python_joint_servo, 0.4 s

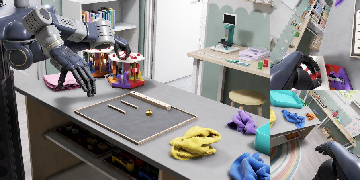R joints 3 106 62 109 -76 -112 -86, 298 -469 386, 2 0 -100, 94 -34 2, 96, tips 15 -12 123, 21 106 124, 4 106 125, -13 107 122, -28 104 102. L joints 86 47 -38 87 49 -83 -38, 384 594 189, 8 20 -98, -100 -2 -8, 18, tips 15 -31 125, 24 -64 126, 6 -64 125, -10 -40 66, -21 -39 59. Torso joints 576. Base. Camera 502 -1611 816, -2 94 -35, 100 3 2
right.servo_j([0.060, 1.847, 1.074, 1.901, -1.329, -1.961, -1.504])
right.gripper.move(0.096)
right.move_thumb(0.015, -0.012, 0.123)
right.move_index(0.021, 0.106, 0.124)
right.move_middle(0.004, 0.106, 0.125)
right.move_ring(-0.013, 0.107, 0.122)
right.move_little(-0.028, 0.104, 0.102)
left.servo_j([1.504, 0.822, -0.666, 1.519, 0.847, -1.456, -0.660])
left.gripper.move(0.018)
left.move_thumb(0.015, -0.031, 0.125)
left.move_index(0.024, -0.064, 0.126)
left.move_middle(0.006, -0.064, 0.125)
left.move_ring(-0.010, -0.040, 0.066)
left.move_little(-0.021, -0.039, 0.059)
torso.move(0.576)
base.move(0.000, 0.000, 0.000)

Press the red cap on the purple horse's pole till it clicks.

right.servo_j([0.060, 1.846, 1.075, 1.902, -1.328, -1.960, -1.505])
left.servo_j([1.503, 0.822, -0.667, 1.520, 0.844, -1.454, -0.659])
left.gripper.move(0.000)
left.move_thumb(0.015, -0.038, 0.124)
left.move_index(0.024, -0.058, 0.125)
left.move_middle(0.006, -0.058, 0.125)
left.move_ring(-0.010, -0.040, 0.065)
left.move_little(-0.021, -0.039, 0.060)
